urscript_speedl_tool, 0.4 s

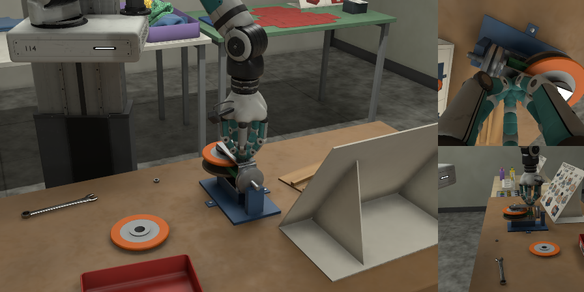R 57 534 1038, 0 100 0, 10 0 99, 0, tips 0 -8 144, 9 -1 146, 4 7 145, -6 6 145, -9 -4 145. Camera 664, 0 45 89, 100 -1 0

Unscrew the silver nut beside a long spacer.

speedl(in_tool([-0.001, 0.000, 0.000, 0.00, 0.01, -1.28]), a=5)
rq_move(255)
set_thumb([0.000, 0.000, 0.000])
set_index([0.000, 0.000, 0.000])
set_middle([0.000, 0.000, 0.000])
set_ring([0.000, 0.000, 0.000])
set_little([0.000, 0.000, 0.000])
